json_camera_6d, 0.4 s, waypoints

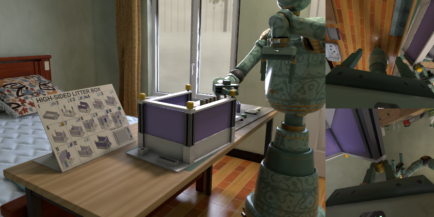R 317 -71 1351, 8 23 -97, 100 -2 8, 25. L 434 -113 1131, 0 97 23, -74 -16 65, 95. Base. Camera 1265, 0 -97 -23
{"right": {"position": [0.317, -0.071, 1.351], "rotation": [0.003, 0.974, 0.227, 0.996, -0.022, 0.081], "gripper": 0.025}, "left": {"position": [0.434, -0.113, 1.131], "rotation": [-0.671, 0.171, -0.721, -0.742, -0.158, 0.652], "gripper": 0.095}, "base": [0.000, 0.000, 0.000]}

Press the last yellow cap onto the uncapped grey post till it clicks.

{"right": {"position": [0.318, -0.073, 1.350], "rotation": [0.003, 0.972, 0.234, 0.997, -0.023, 0.080], "gripper": 0.015}, "left": {"position": [0.433, -0.113, 1.132], "rotation": [-0.666, 0.170, -0.726, -0.746, -0.152, 0.648], "gripper": 0.095}, "base": [0.000, 0.000, 0.001]}
